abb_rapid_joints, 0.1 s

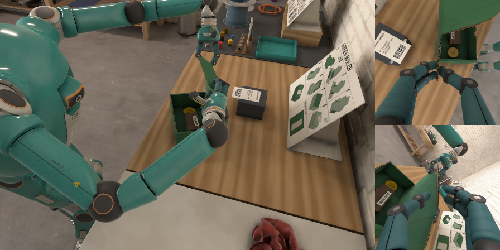R joints 63 48 -20 81 123 -58 -31, 613 -94 244, 22 97 -14, 52 1 86, 25, tips 0 -22 145, 12 20 146, -12 20 146. L joints 99 43 -50 44 101 -95 24, 649 152 181, -5 -47 -88, -100 1 6, 0, tips 0 8 144, 12 -6 146, -12 -6 146. Torso joints 432. Base. Camera 423 -755 742, 12 71 -70, 99 -15 1
T_ROB_R: MoveAbsJ [63.3,48.3,-19.9,81.2,123.4,-57.9,-30.8], vmax, fine, tool0;
T_ROB_R: g_MoveTo 25.5;
T_ROB_R: Set_thumb [0.0,-22.4,144.9];
T_ROB_R: Set_index [11.5,20.4,146.3];
T_ROB_R: Set_middle [-11.5,19.9,146.1];
T_ROB_L: MoveAbsJ [99.1,43.3,-49.8,43.9,100.5,-94.8,23.7], vmax, fine, tool0;
T_ROB_L: g_MoveTo 0.0;
T_ROB_L: Set_thumb [0.0,7.8,144.5];
T_ROB_L: Set_index [11.5,-5.7,146.2];
T_ROB_L: Set_middle [-11.5,-6.2,146.0];
Set_torso [432.3];
Set_base [0.0,0.0,0.0];

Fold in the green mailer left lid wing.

T_ROB_R: MoveAbsJ [63.0,48.7,-19.5,81.4,123.8,-58.3,-30.7], vmax, fine, tool0;
T_ROB_R: g_MoveTo 29.2;
T_ROB_R: Set_thumb [0.0,-24.0,145.9];
T_ROB_R: Set_index [11.5,22.3,146.9];
T_ROB_R: Set_middle [-11.5,22.3,146.6];
T_ROB_L: MoveAbsJ [99.1,43.2,-49.8,43.8,100.6,-94.8,23.7], vmax, fine, tool0;
T_ROB_L: Set_thumb [0.0,-18.1,128.0];
T_ROB_L: Set_index [11.5,14.8,135.2];
T_ROB_L: Set_middle [-11.5,14.8,134.9];
Set_base [0.1,0.0,0.0];
